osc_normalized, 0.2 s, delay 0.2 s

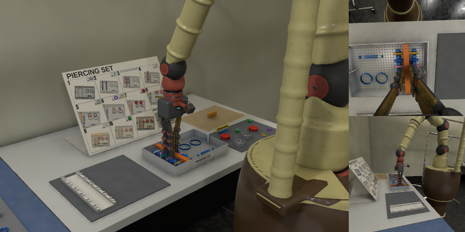R 489 105 43, 0 0 -100, -15 99 0, 15. Base. Camera -428 726 605, 77 -52 -37, -56 -83 2

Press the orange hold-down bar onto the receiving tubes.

[-0.001, 0.000, -0.003, -0.005, 0.003, -0.001, 0.54, 0.000, 0.000, 0.000]
